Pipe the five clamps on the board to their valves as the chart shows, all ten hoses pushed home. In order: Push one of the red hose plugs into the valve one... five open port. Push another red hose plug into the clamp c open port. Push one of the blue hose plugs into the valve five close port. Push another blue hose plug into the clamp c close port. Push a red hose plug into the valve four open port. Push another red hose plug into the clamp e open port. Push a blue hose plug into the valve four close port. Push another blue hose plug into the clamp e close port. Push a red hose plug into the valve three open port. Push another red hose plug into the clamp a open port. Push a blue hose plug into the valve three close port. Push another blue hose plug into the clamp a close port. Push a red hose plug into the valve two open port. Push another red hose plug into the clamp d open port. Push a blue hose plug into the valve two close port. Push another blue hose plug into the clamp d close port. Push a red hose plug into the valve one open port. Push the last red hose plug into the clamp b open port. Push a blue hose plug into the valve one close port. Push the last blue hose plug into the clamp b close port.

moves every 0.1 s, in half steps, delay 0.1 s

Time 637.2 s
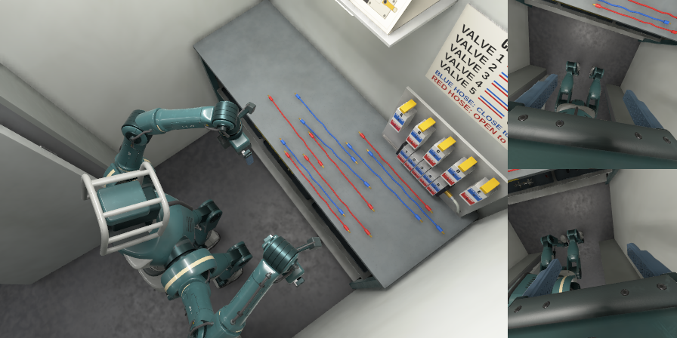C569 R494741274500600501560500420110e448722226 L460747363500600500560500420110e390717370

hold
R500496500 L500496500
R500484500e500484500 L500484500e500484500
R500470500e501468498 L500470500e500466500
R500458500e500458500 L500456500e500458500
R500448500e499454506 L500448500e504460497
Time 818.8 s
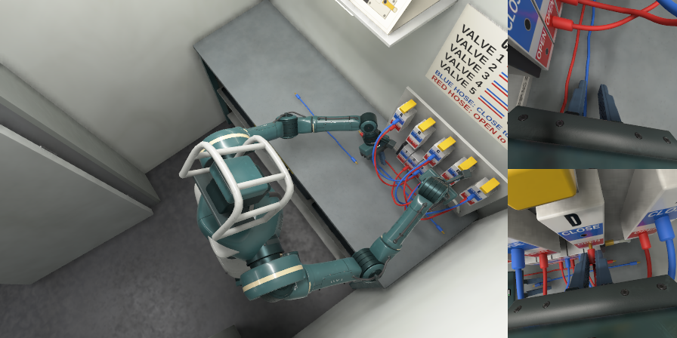C569 R627791342548581533558500418012e557784276 L589840377534582453419500441021e496800406

R522500515 L510530506500472500500
R520500514 L509530505500482500500
R511500509 L505526503
R505500503
R497500498 L502506501500500500485
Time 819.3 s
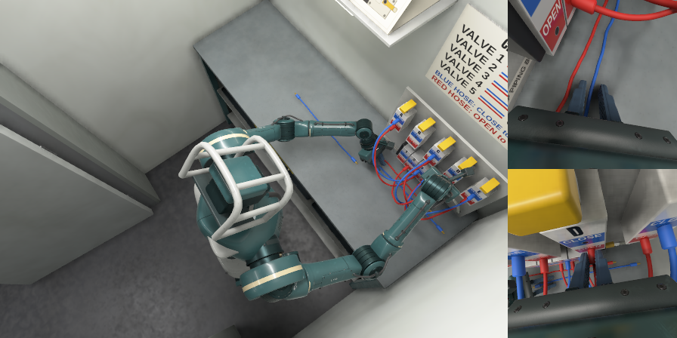C569 R628791343547582533558500418012e557783277 L591846377540582459428500430021e494803405

hold
R496500500
hold
hold
L495500504
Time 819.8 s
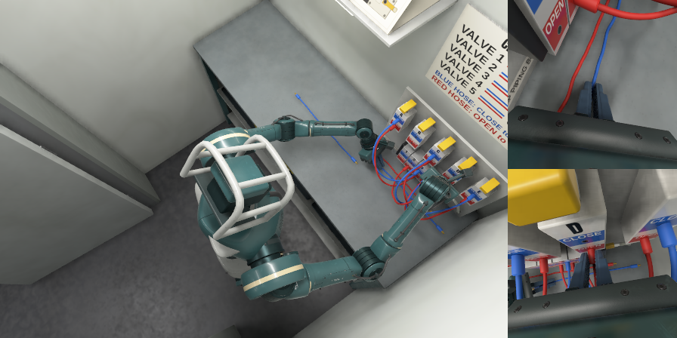C569 R628791343549580534557500418012e557784276 L591846378540582459428500430006e494803405

L489498512
L479494529500502500500
L470492545
L460492562500504500500
L451496573500506500500
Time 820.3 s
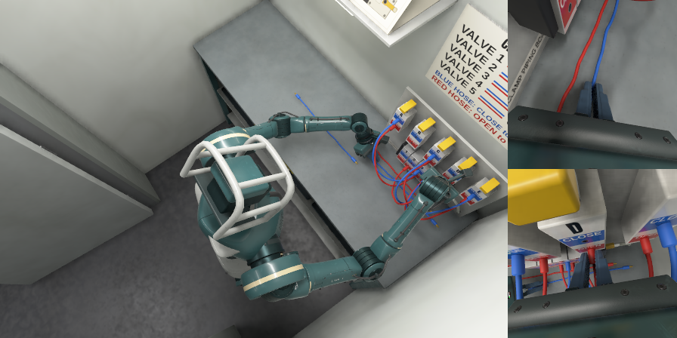C569 R628791343549580534557500418012e557784276 L584845387539582458427500432006e488804411

L445498579500506500500
L444498581500506500500
L445500584500506500500
L443500583500506500500
L443500583500504500500
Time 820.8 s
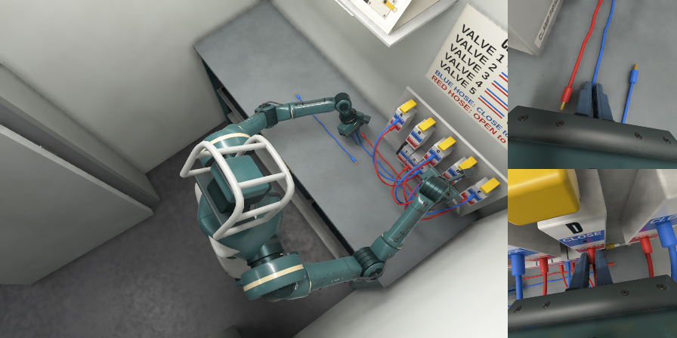C569 R628791343549580534557500418012e557784276 L568845410537582456423500436006e474803422

L443500583500504500500
L443500583500506500500
L444500581500506500500e467478530
L446500582500506500500
L446500582500506500500
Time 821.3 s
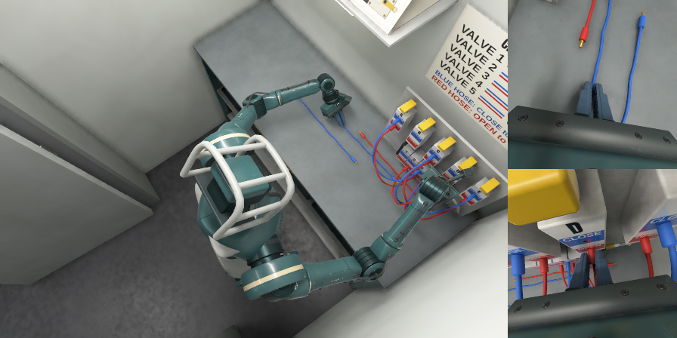C569 R628791343549580534557500418012e557784276 L553845432535582454420500440006e464798430

L446500578500504500500
L449500572500504500500
L461504556
L474504538500502500500
L485504522
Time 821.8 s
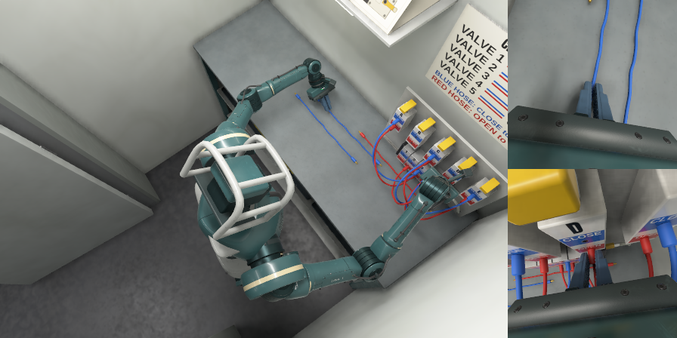C569 R628791343549580534557500418012e557784276 L541846449533581452418499443006e461794433

L495502509502500501516
hold
hold
hold
L498498499
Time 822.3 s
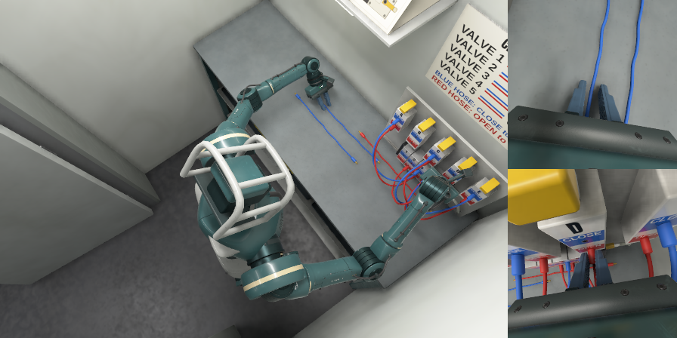C569 R628791343549580534557500418012e557784276 L540846450533582453418499443022e461794433

L498492499
L500482500
L505470491
L512464479
L527470458
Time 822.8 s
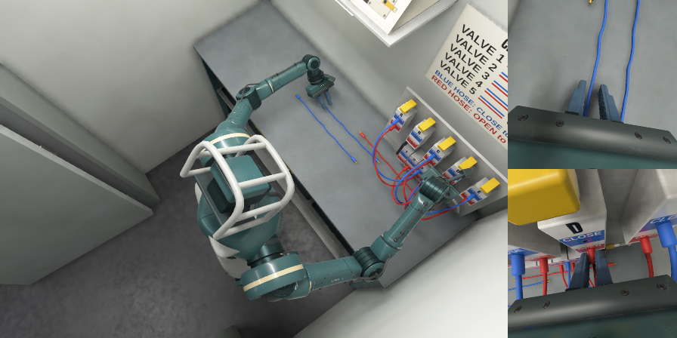C569 R628791343549580534557500418012e557784276 L541840448533582453418500442022e460793434

L541478436
L556488414
L564496405
L565498399498498499500
L565498399
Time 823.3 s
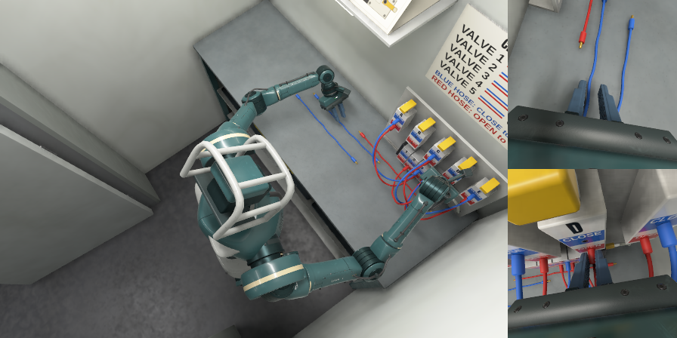C569 R628791343549580534557500418012e557784276 L557837425533582453419500442022e467797429

L564498401e549510470
L566496402
L566498402500498500500
L564498401
L560498407
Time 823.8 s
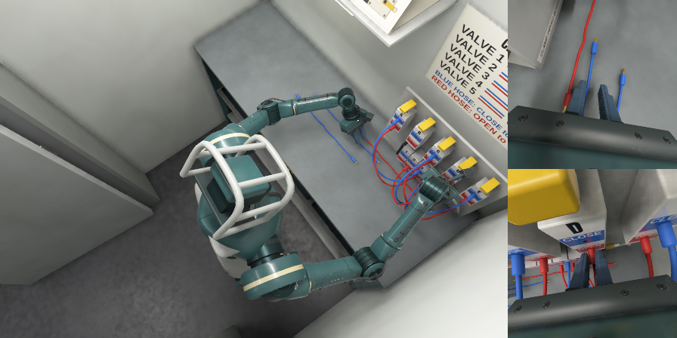C569 R628791343549580534557500418012e557784276 L576837398534582453419499441022e483800419

L552498417
L540498438
L526498459500498500500
L510500483
L502498497
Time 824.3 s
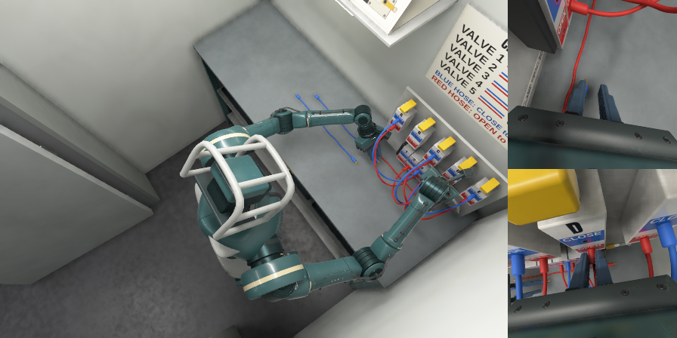C569 R628791343549580534557500418012e557784276 L586837383534582453420499440022e493799411

hold
L500498500
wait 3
L498498499
hold
hold
R497500498499500502513
hold
hold
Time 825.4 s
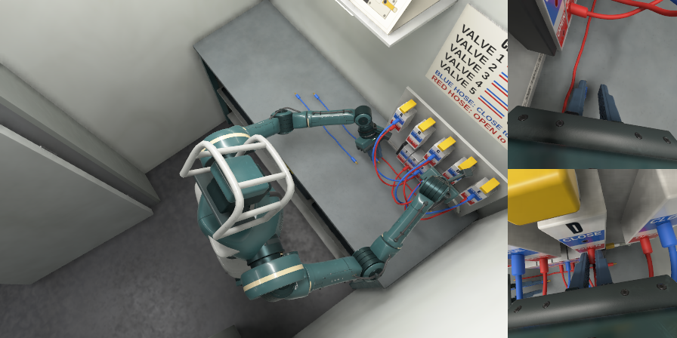C569 R628791343548581534557500418019e557784276 L586837383534582453420499440022e493799411

hold
R498498499 L501504503500500500497
R493492496 L503516511501498498500
R485486494503498499500 L505530519
R468478496504492498500 L503536515
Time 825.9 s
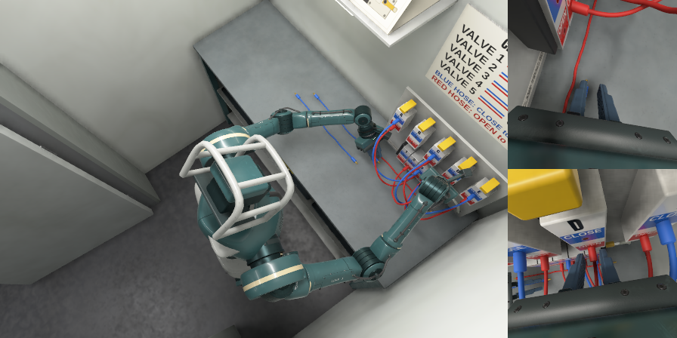C569 R626789342548581534558500418025e557784275 L586839385535582454420500440019e492800411

R446470497507486495500 L500534507500498500500
R422466504514478492500 L501530503
R403466512518470489500 L500524500
R392470519520462486500 L501512498
R388474523521458487497 L500506500502500501481
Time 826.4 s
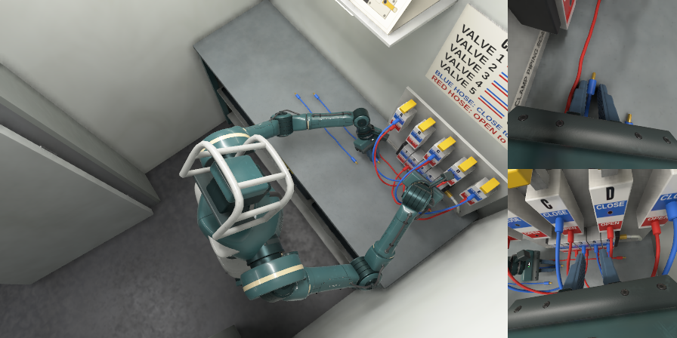C569 R606781343546572552573503432025e553795266 L586846387535581454421500439019e492801409

R390486531517456491500 L500506500502500501500
R393496538511454493500
R394508545506452497500
R394516548504450498500
R396518549504450498500
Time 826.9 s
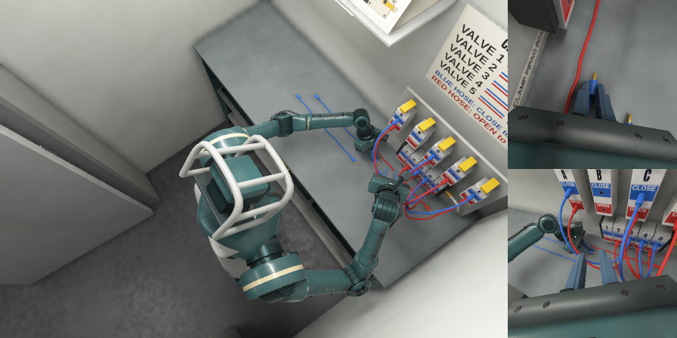C569 R576779352523561576595503469022e547804265 L586846386535582454420500439011e492801409

R396520549503450499500
R399518548503450499500
R400518546503450499500e483514534
R407518541501454498500e484512537
R419516537501462498500
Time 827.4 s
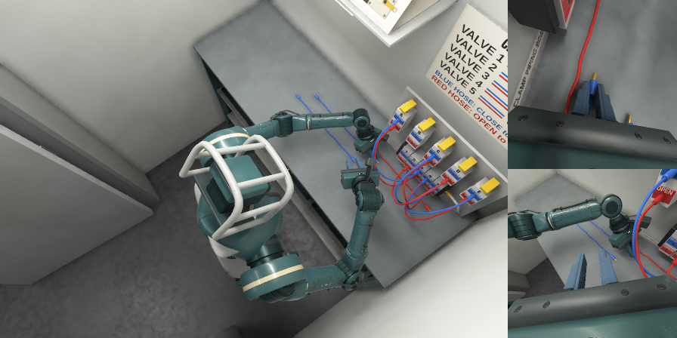C569 R548784365487559580599501515022e542808273 L586846386535582454420500439011e492802409

R440510528503472499500
R462506518503482499500
R484504507500490500500
R496502502
hold
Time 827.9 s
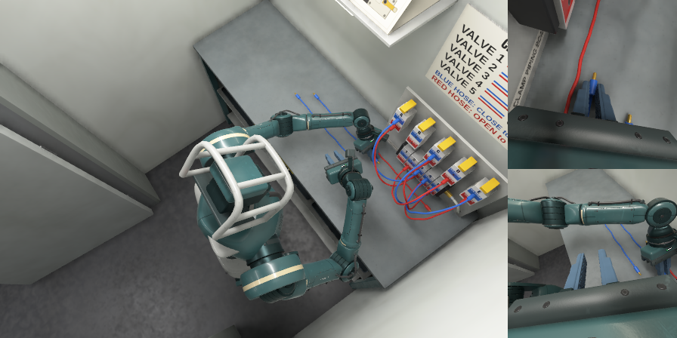C569 R536786370472559576594500534022e541808277 L586846386535582454421500439011e492802409

hold
L501496503
L499486502499498502500
L498474503492496502500
L495468504485490503500
L490470506475484507500
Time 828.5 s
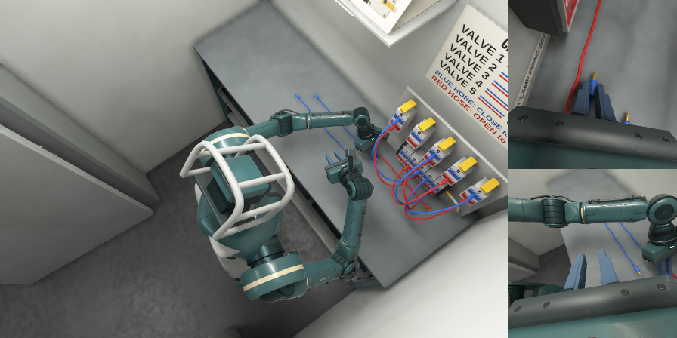C569 R536786370472559576594500534022e541808277 L586843387535580452422497437011e491801411

L486476508467480509500
L485482510462476510500
L484486512459474511500
L482486511457472510500
L482486511457472510500
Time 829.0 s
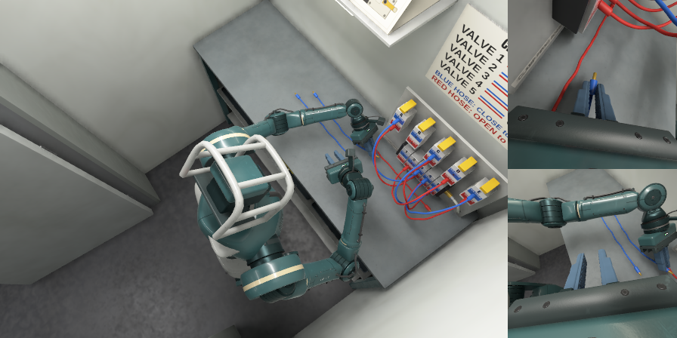C569 R536786370472559576594500534022e541808277 L582837389542565436439468427011e484806412

L484488512458472513500
L484488512458474513500
L484488512457474510500e461522500
L482488511457472510500
L482488511459472511500
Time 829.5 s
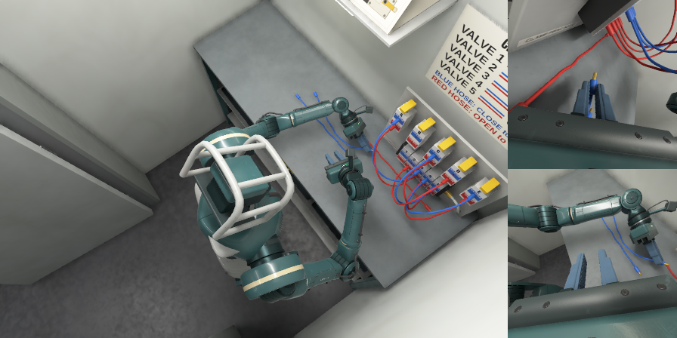C569 R536786370472559576594500534022e541808277 L577834392555541428463434434011e474812412

L484488512459474511500
L484488512457474510500
L483490509457474510500
L486490508459472511500
L492490507459472511500
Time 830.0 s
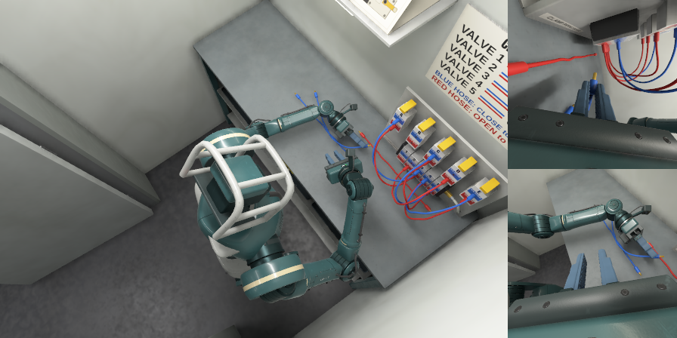C569 R536786370472559576594500534022e541808277 L573830395571519432486410460011e462820407

L512492495462476510500
L539494481463478509500
L567496460467476506500
L583496439470478504500
L586492427473478499500
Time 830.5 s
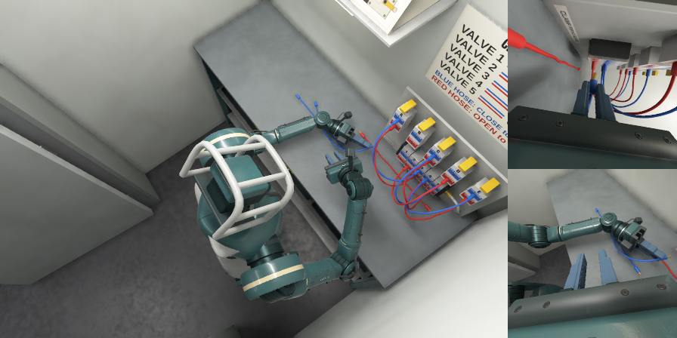C569 R536786370472559576594500534022e541808277 L583828389584503446499400492011e467825394

L578486420475476495500
L564476421477478492500
L551470428482480492500
L536470445488484493500
L524474463491490495500
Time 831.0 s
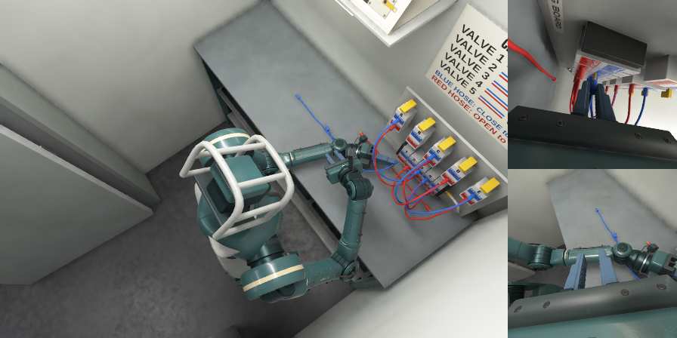C569 R536786370472559576594500534022e541808277 L601823369593488465492401513011e477826373

L515480478
L509488489
L503496495
hold
hold
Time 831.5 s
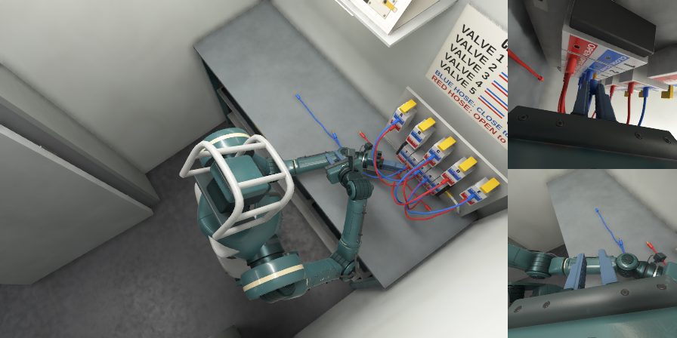C569 R536786370472559576594500534022e541808277 L604819365594485468490402515011e479825370

L500500500
hold
L502500501
L507498504
L511498504
L513498505
L510498506
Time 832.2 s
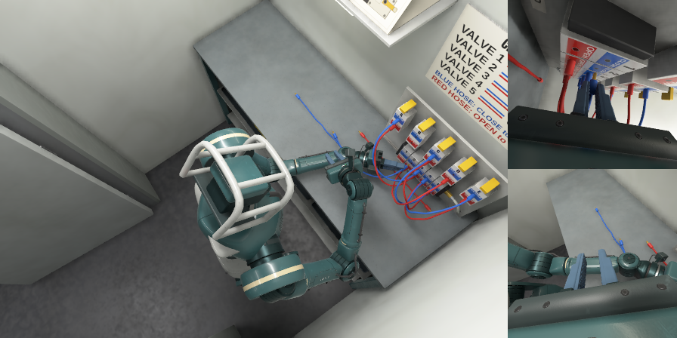C569 R536786370472559576594500534022e541808277 L606819366594485468490402515011e481824370

L510500506
L511500509
L513500510
L517500514500498500500
L518500517
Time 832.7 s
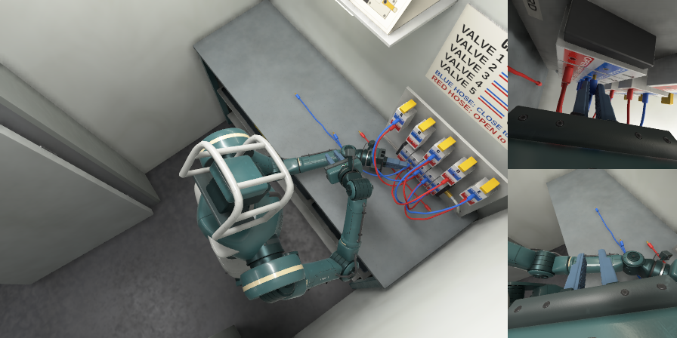C569 R536786370472559576594500534022e541808277 L608819368593485467490402515011e484822371

L520500518
L520500518
hold
L506500506
L498500499
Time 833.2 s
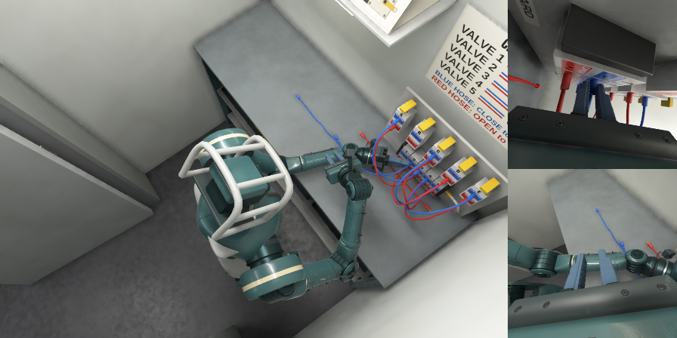C569 R536786370472559576594500534022e541808277 L610819368593485466490402515011e485822372

L498500496
L497500498
hold
hold
L497500498500500500513
hold
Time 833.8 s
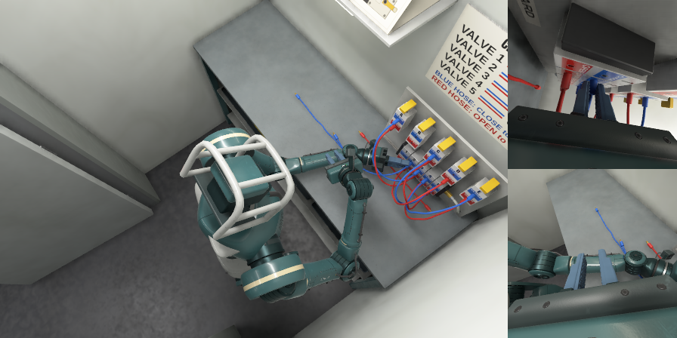C569 R536786370472559576594500534022e541808277 L610819368594485468490402515011e485822371

hold
hold
L496502502
L485502505
L470506515e469516517
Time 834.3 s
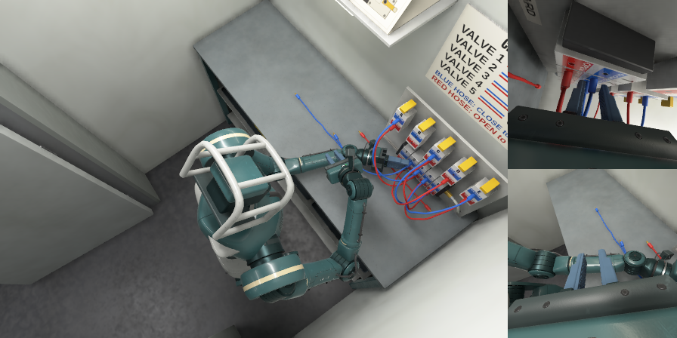C569 R536786370472559576594500534022e541808277 L608819368594485468490402515024e483823371

L452510528
L433512545
L420514560503502499500
L416512570508506498497
L419510569515510497500
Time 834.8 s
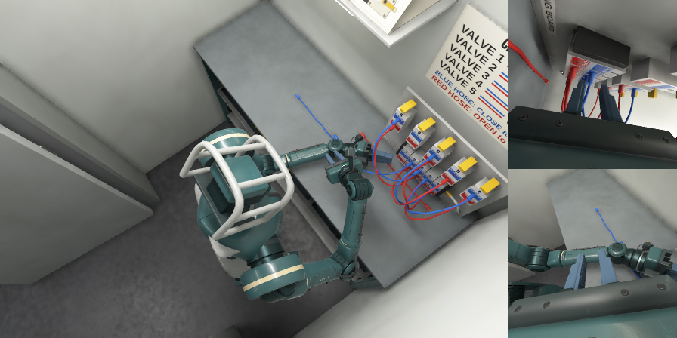C569 R536786370472559576594500534022e541808277 L591822380593486467490401514024e466829380

R502510508498502499507 L427506567525514496500
R506528522494504499500 L434502563535518495500
R513552542490506497500 L437500561540522495500
R520576562486508497500 L437500561544524495500
R525590574482510495500 L438500559544524495500
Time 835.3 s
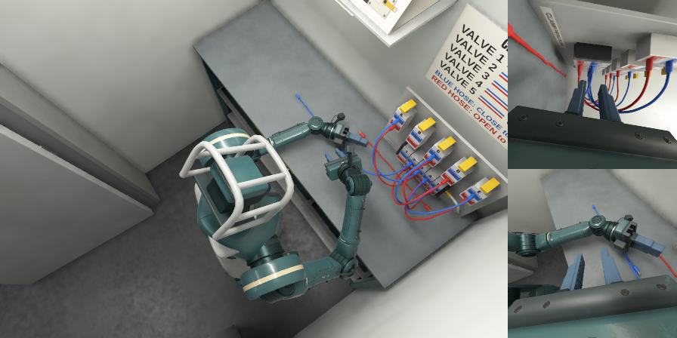C569 R538795377475563574595501531029e539808281 L572823397586496450487402486021e454826398

R525596577481510494500 L440500560544524495500
R525596577481512494500 L440500560544524495500
R524596578481512494500 L437500561544524495500
R526594579482510495500 L437502558542524494500e477458561
R526592579484510496500 L438502559542524494500
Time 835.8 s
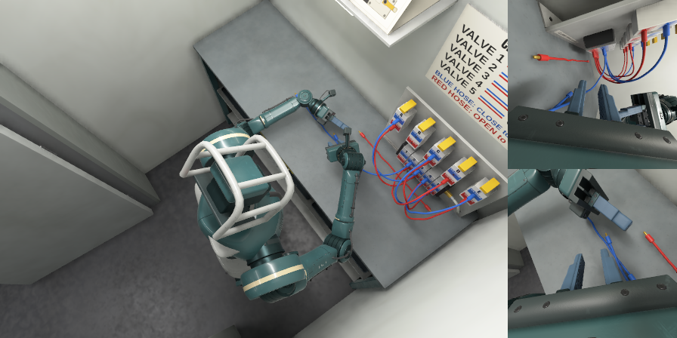C569 R544821398485577562598501522029e535803297 L554823414573518434476416451021e447816415

R525578569489508496500 L442502557541522496500
R516556553493504496500 L448502551539520497500
R512532532 L457502540532518497500
R506512513499502497500 L471500527522512499500
L485500514512506500500
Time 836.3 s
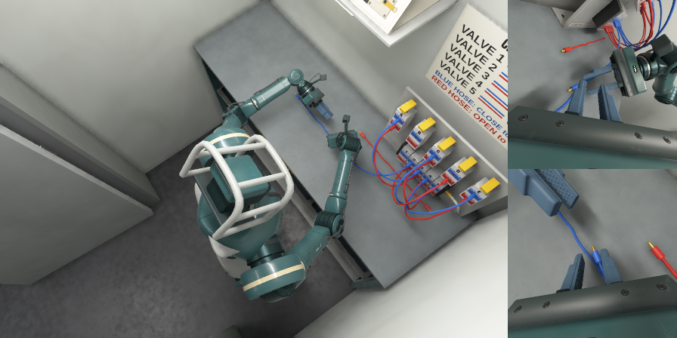C569 R549837412490582557598500518029e530796310 L540824427561539431463438431021e443808425

R500500500500502500500
L499502502
hold
hold
hold
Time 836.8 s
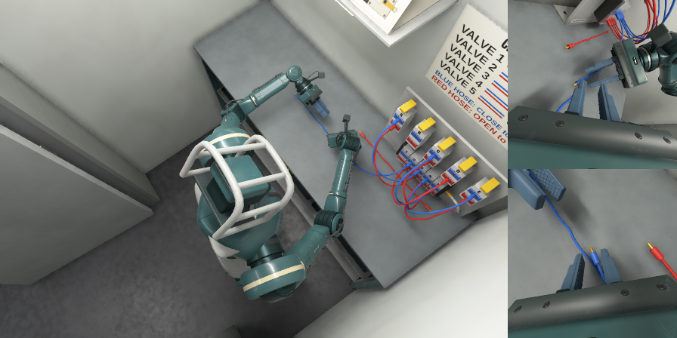C569 R549837412490582557599500517029e530796310 L538824428560542432461440430021e443807425

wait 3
R505512499500504500496
R508526498500510500500
R505528499e502504497
R503520499e506496497
R503510502e507492500
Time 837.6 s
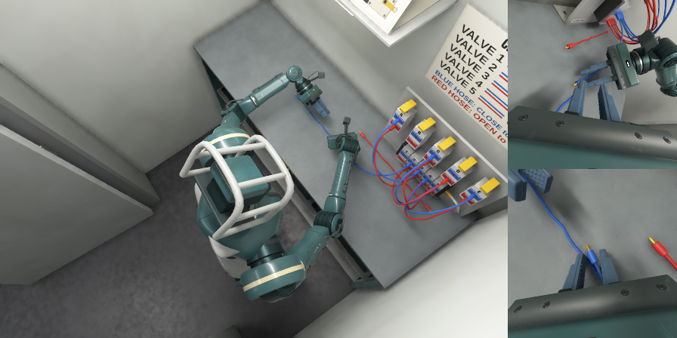C569 R550843412493582557599500512025e530796310 L538824428560542432461440430021e443807425

R503504502e506490501
R503502502e513486498
Re521482496
Re522480494 L501502498
Re521478496
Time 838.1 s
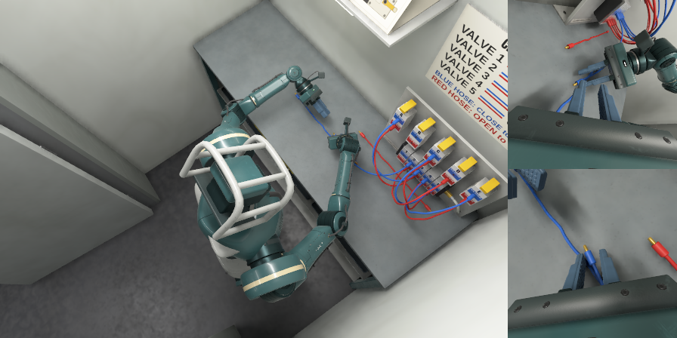C569 R551843413493582557599500512025e534792309 L538824428560542432461440430021e443807425

R498500499e520476498 L500500500
R500500500500500500496e517476498
R511500504e505480507
R521500507
R523500508
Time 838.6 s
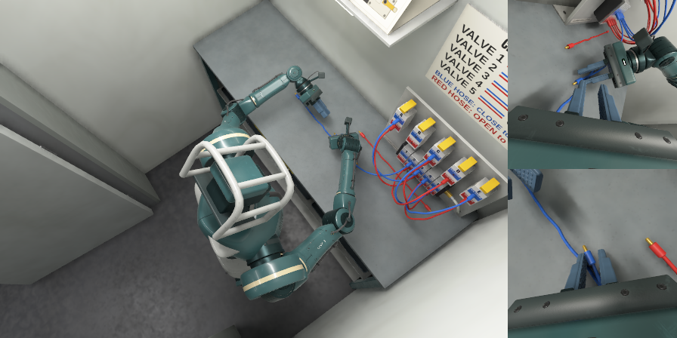C569 R553843413493582557599500512021e537787311 L538824428560542432461440430021e443807425

R518502508
R511506504
R502510501
R500514500
R500512500
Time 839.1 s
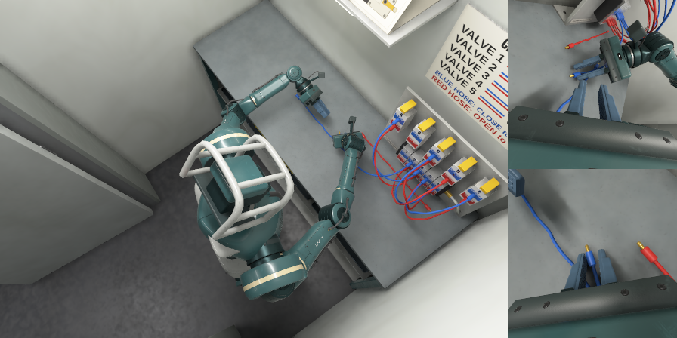C569 R556845414493582557599500512021e534786314 L538824428560542432461440430021e443807425

R500506500
hold
hold
R500506500500500500480
hold
hold
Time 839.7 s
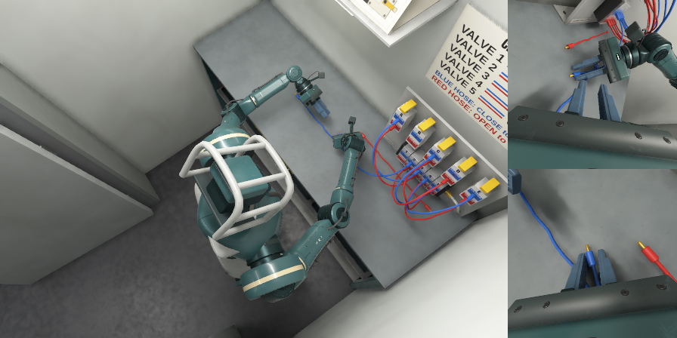C569 R555845414493582557599500512013e534786314 L538824428560542432461440430021e443807425

hold
hold
hold
R503504499498500499510
R503502499498500499506
hold
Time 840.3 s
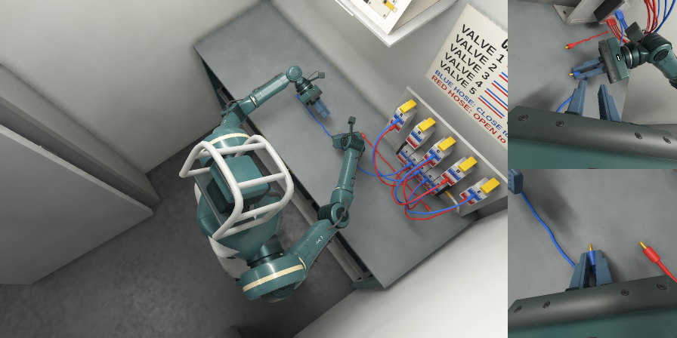C569 R556845414493582557599500512019e534786314 L538824428560542432461440430021e443807425

hold
R500502496
R500504491
hold
R501506494
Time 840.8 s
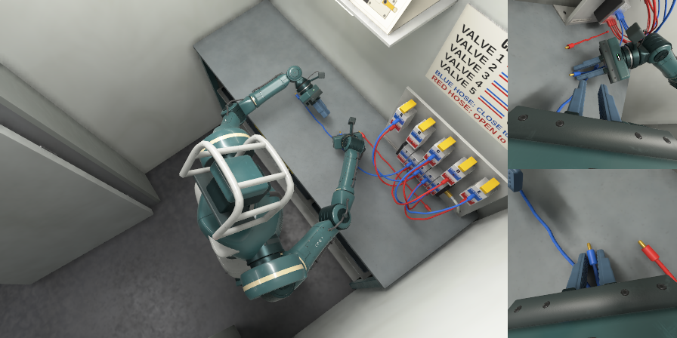C569 R555845414493582557599500513018e535786313 L538824428560542432461440430021e443807425

hold
hold
R502506497498500499483
hold
hold
hold
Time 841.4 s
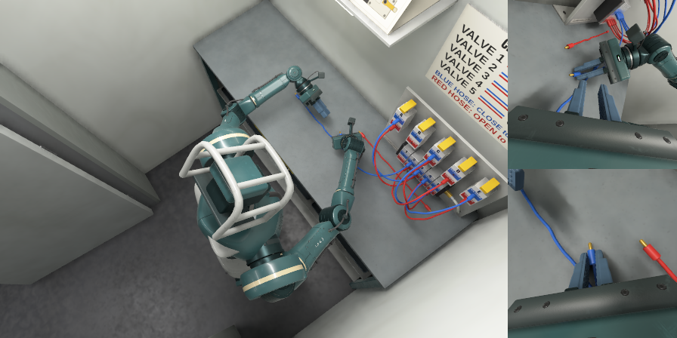C569 R555845414493581558599500513012e535787312 L538824428560542432461440430021e443807425

hold
hold
R505496496 L513502494507506500500
R506482494500502500500 L528504484515512497500
R504454493507504500500 L546506471524518495500
R504430484514508499500 L558510464532524493500
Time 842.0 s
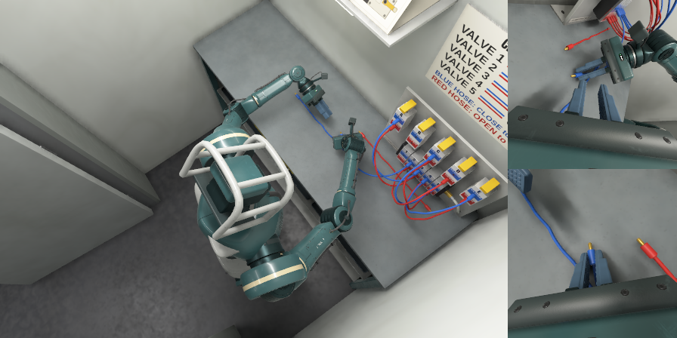C569 R556842413494581558599500511012e539787308 L543825426556546431456446428021e449806426

R506414473524514498500e559502416 L561510461533526494500
R508404466532518497500 L561510461535524495500
R508394458539518497500 L564510461536526493500
R508384454543522497500 L567512460537528491500
R508380449548524497500 L569516459537526491500
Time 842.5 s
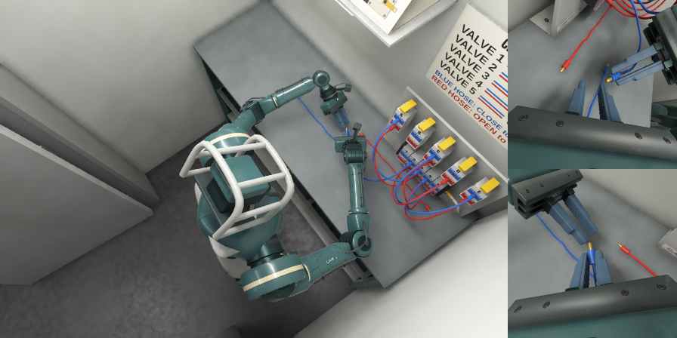C569 R558816404507562578600495495012e552789284 L560828415542565437435474429021e469803424

R511378449549524496500 L571518456536526493500
R514380448546526496500 L577528454532522496500
R515384449544528495500 L581540452526518494500
R525406448535530495500 L567538460519514495500
R537432447522536494500 L548528472513508498500
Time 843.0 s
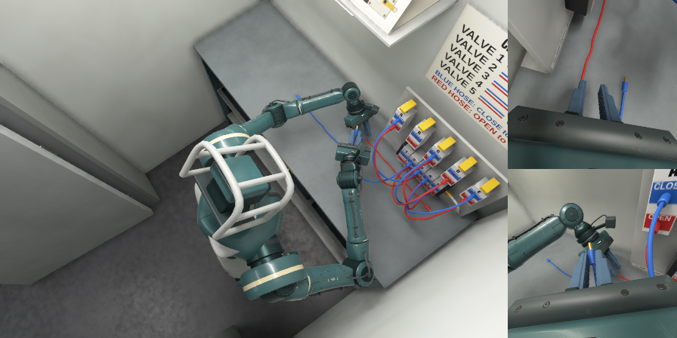C569 R561784389530525592595499470012e548801269 L581836403533580450419497441021e491797415

R551464446508542493500 L527516485507502500500
R564490444496546495500 L510508494
R571508444486550497500e494506510
R573514445483550497500e500498516
R575516446481552496500e501496522
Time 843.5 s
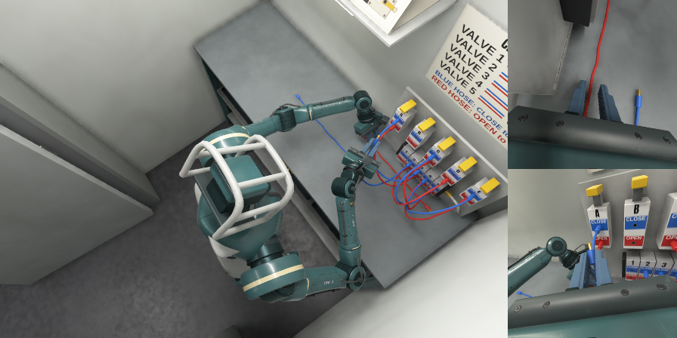C569 R578779373566522572575494434012e545805270 L586838400532582453418500443021e495796412

R576518444481552496500e502494524
R574518443481550496500e502492524
R571518444483550497500e506488526
R571516444483552497500e507482527
R571516444480550498500
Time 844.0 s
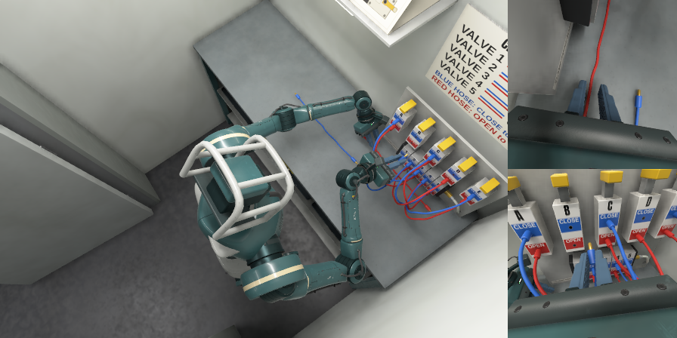C569 R598783358591528529536479409012e546802276 L586839400533582453418500443021e494796412

R568514445481546501500
R565512447482540503500
R555502453482524508500
R542494462483506518500
R533488470481490529500
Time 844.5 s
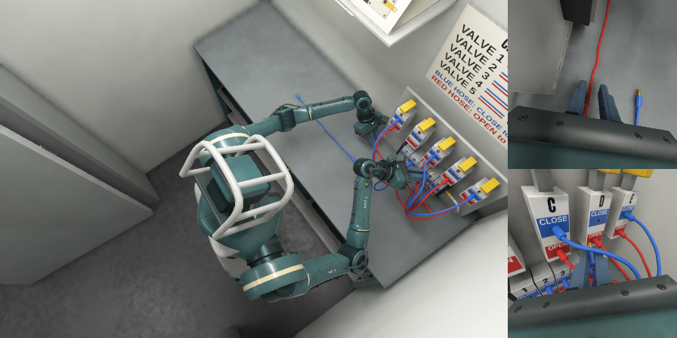C569 R615785345594533492506463407012e549796281 L586839401533582453418500443021e494796412

R524482479482476536500
R517478482485470538500
R514476483485470538500
R515480486487474531500e524458491
R517484491491480525500
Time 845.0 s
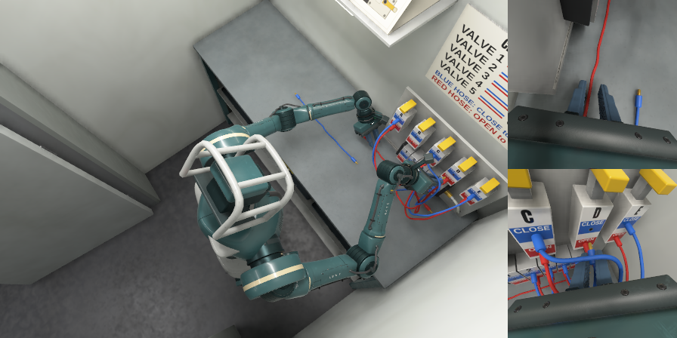C569 R620780340578562505540456419012e555786278 L586839401533582453418500443021e494796412

R515488495496488516500
R514492496499494506500
hold
R506496494500500500500
hold
